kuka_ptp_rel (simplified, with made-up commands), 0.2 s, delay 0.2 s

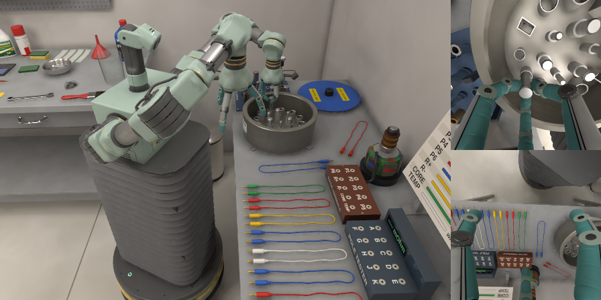R joints 126 12 -79 88 -105 137 123, 383 -8 1163, 0 0 -100, 0 100 0, 142, tips 0 -82 147, 71 41 147, -71 41 147. L joints -9 108 18 120 -106 108 -48, 338 437 963, 0 2 -100, 68 -74 -2, 15, tips 0 16 145, 14 -8 146, -12 -7 145. Torso joints 256. Base. Camera 754 -776 1707, -37 69 -63, 89 45 -2

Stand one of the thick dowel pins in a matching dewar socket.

L: PTP_REL {A1 -0.35, A2 -0.22, A3 -0.18, A4 0.17, A5 -0.24, A6 -0.51, A7 0.35}
L: GRIP(12.5)
